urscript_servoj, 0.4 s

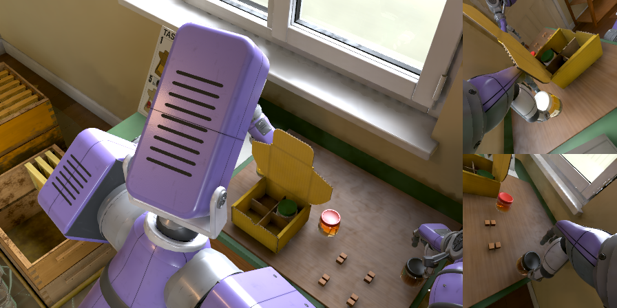R joints 77 47 -44 82 80 -67 -31, 587 -233 102, 0 0 -100, 63 77 0, 46, tips 15 6 125, 15 88 126, 6 44 74, -10 41 66. L joints 67 37 -20 80 78 -90 -76, 553 240 88, 18 1 -98, -3 100 0, 28, tips 15 -17 124, 16 -76 125, 6 -45 63, -10 -43 56. Torso joints 412. Base. Camera -141 -379 1071, 47 51 -72, 74 -67 0
servoj([1.3498, 0.8203, -0.7639, 1.4371, 1.3950, -1.1668, -0.5390]) # right
rq_move(134) # right
set_thumb([0.015, 0.006, 0.125]) # right
set_index([0.015, 0.088, 0.126]) # right
set_middle([0.006, 0.044, 0.074]) # right
set_ring([-0.010, 0.041, 0.066]) # right
servoj([1.1645, 0.6457, -0.3546, 1.3896, 1.3581, -1.5687, -1.3311]) # left
rq_move(180) # left
set_thumb([0.015, -0.017, 0.124]) # left
set_index([0.016, -0.076, 0.125]) # left
set_middle([0.006, -0.045, 0.063]) # left
set_ring([-0.010, -0.043, 0.056]) # left
set_torso([0.412])
set_base([0.000, 0.000, 0.0000])

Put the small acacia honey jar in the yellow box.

servoj([1.3492, 0.8208, -0.7638, 1.4380, 1.3951, -1.1665, -0.5388]) # right
rq_move(133) # right
set_thumb([0.015, 0.005, 0.125]) # right
set_index([0.015, 0.089, 0.126]) # right
set_middle([0.007, 0.044, 0.074]) # right
set_ring([-0.010, 0.040, 0.066]) # right
servoj([1.2037, 0.6581, -0.3470, 1.4019, 1.3743, -1.6086, -1.2983]) # left
rq_move(220) # left
set_thumb([0.016, -0.038, 0.120]) # left
set_index([0.018, -0.055, 0.121]) # left
set_middle([0.006, -0.044, 0.063]) # left
